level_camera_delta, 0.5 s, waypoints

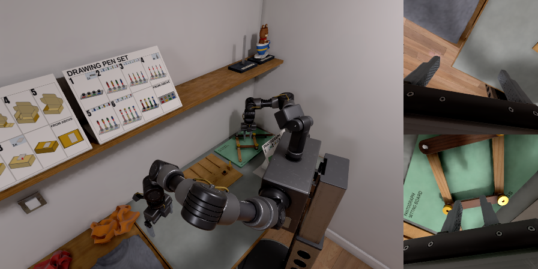R 311 1087 1422, 0 100 1, 100 0 1, 33. L -197 841 545, 0 100 0, 49 0 87, 110. Base. Camera 1201, -2 59 80, 100 4 0

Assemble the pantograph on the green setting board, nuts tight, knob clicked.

R382501334499470501500 L500500500500500500500 B500500500
